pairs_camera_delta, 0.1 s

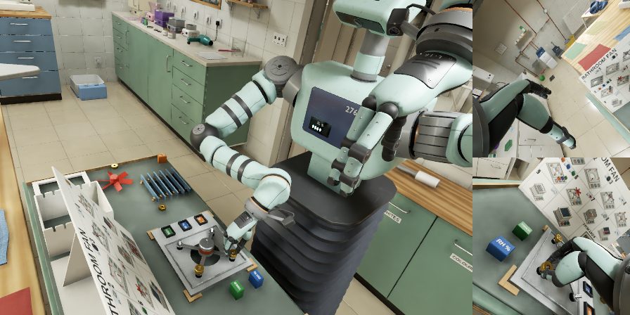R -6 243 795, -15 85 50, -84 16 -52, 5, tips 11 28 103, 14 54 105, 6 38 53. L 131 7 308, -14 85 50, 75 -24 62, 81, tips 13 10 103, 18 -89 104, 3 -90 105. Base. Camera 1512, 14 -85 -51

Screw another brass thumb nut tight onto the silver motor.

R: position x=+0 y=-1 z=+1 rotation rx=+0.3 ry=-1.3 rz=-0.8 grip=-5 thumb thumb_x=+3 thumb_y=+11 thumb_z=-3 index index_x=+1 index_y=-11 index_z=-3 middle middle_x=+0 middle_y=+0 middle_z=+0 | L: position x=+0 y=+0 z=+0 | base forward=+0 left=+0 turn_left=+0.0
